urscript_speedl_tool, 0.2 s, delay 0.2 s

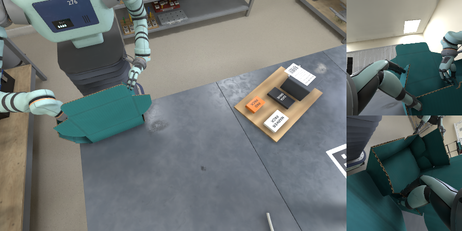R -371 682 311, -8 95 -30, 92 19 33, 0, tips 12 33 104, 18 42 105, 4 43 105. L -207 626 483, -39 45 -80, -34 74 58, 80, tips 13 9 104, 18 -79 107, 3 -87 105. Base. Camera 1483, -1 88 47, 100 2 0

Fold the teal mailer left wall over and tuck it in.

speedl(in_tool([0.000, 0.000, 0.000, 0.00, 0.00, 0.00]), a=5) # right
rq_move(255) # right
set_thumb([0.000, 0.000, 0.000]) # right
set_index([0.000, 0.000, 0.000]) # right
set_middle([0.000, 0.000, 0.000]) # right
speedl(in_tool([-0.006, -0.004, 0.005, 0.03, -0.02, 0.06]), a=5) # left
rq_move(7) # left
set_thumb([0.005, -0.003, -0.004]) # left
set_index([-0.001, -0.004, -0.006]) # left
set_middle([0.000, 0.000, 0.000]) # left
set_base([0.000, 0.000, 0.00])
